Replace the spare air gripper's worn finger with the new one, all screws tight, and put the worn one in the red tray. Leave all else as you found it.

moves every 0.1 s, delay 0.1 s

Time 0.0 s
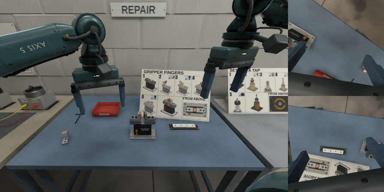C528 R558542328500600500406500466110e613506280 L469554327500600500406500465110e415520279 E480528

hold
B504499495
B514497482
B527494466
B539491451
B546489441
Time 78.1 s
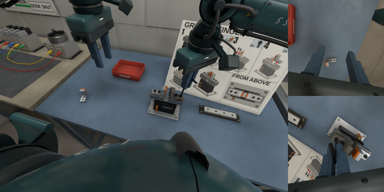C550 R535569316500600500417500444005e601525282 L470553328499600500471499404042e400518310 E517550

R500497501499493500500
R500494500500504500500
R500494499500508500500
R500497499500522500500e502492497
R500499500500539500500
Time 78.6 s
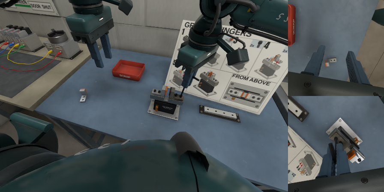C550 R535567316500600499421500439005e600525282 L470553328499600500471499404042e400518310 E517550

R499499500500550500500
R499500500500556500500
R499500500500558500500
R499500500500558500500e500490497
R499500500500559500500
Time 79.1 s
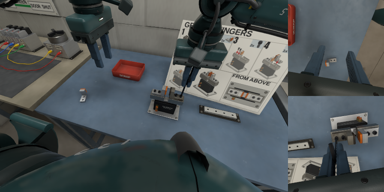C550 R534567316500600499406500533005e600521281 L470553328499600500470499404042e400518310 E517550

R499499501501559500500
R500499501500559500500
R500500501500558500500e499489497
R500500501500558500500
R499499501500558500500
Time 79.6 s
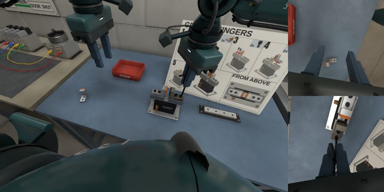C550 R534567316500600500488500599005e599516280 L470553328499600500470499404042e400518310 E517550

R500500501500558500500
R500500501501558500500e498486495
R500500501500559500500
R500500501500559500500
R501500500500558500500
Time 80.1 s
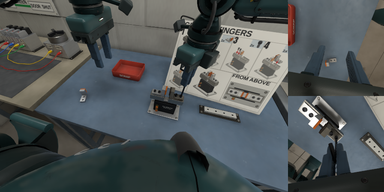C550 R534567317500600500584500554005e598509278 L470553328499600500470499404042e400518310 E517550

R502500500500558500500e497486494
R501500500500558500500
R501500500500558500500
R501501499500559500500
R501501499500559500500
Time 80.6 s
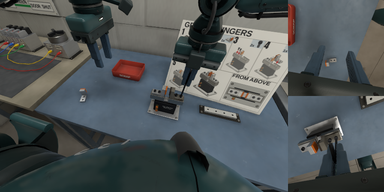C550 R535567317500600500586500449005e596502275 L470553328499600500471499404042e400518310 E517550

R501500499500558500500e492483493
R500500499500554500500
R500501499500533500500
R500502500499511500500
R500502501500502500500
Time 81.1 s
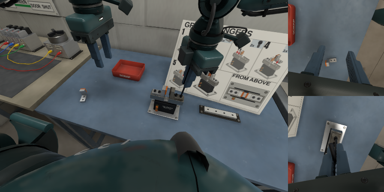C550 R535567317500600500518500402005e593495272 L470553328499600500470499404042e400518310 E517550

R500502501
R499503500
R499504500
hold
hold
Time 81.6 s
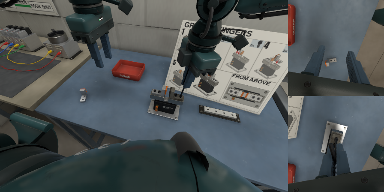C550 R535569317501600500517500402005e592495272 L470553328499600500470499404042e400518310 E517550

hold
Re504507503
Re510518507
Re513527510
Re513531511
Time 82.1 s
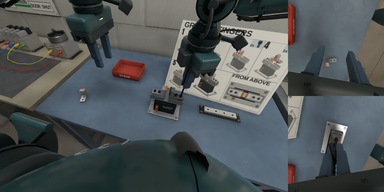C550 R535569317501600500518500402005e594499274 L470553328499600500470499404042e400518310 E517550

Re511532511
Re509532510
Re506533510
R500501500499485501500
R500502500499462501500
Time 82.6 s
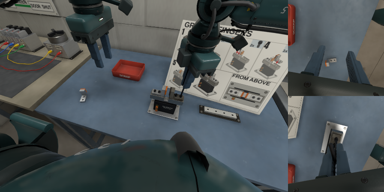C550 R535569317501600500521500402005e599515279 L470553328499600500470499404042e400518310 E517550

R500502500500448500500
R499502500500443500500
R499502500499442500500
R499501500499443500500
R499501500499443500500
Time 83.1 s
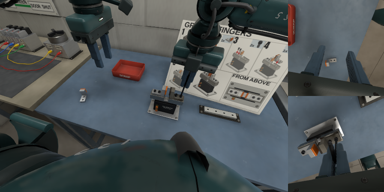C550 R534569317501600500593499463005e600521281 L470553328499600500471499404042e400518310 E517550

R499501500500443500500
R499502499500443501500
R499502499499443500500
R499502499499443500500
R499502498499443500500e500505501
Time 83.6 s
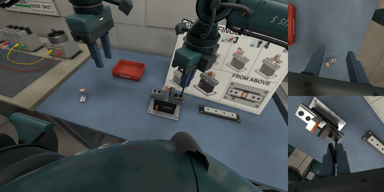C550 R534569317501600501576499565005e599525282 L470553328499600500470499404042e400518310 E517550

R500502498500443500500
R500502498499443500500
R500502499499443500500
R500502498499443500500e500500500
R501502498499443500500e501493498
